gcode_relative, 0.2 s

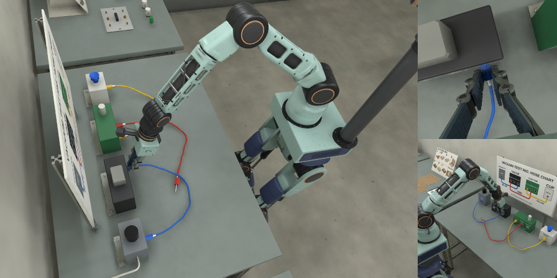R 654 28 67, 32 3 -95, 11 -99 1, 16. Camera 641 589 1061, -24 -52 -82, -96 24 13

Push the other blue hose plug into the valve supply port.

G91 G1 X-4.8 Y-0.4 Z-0.1 A0.0 B0.0 C0.0 S0.0
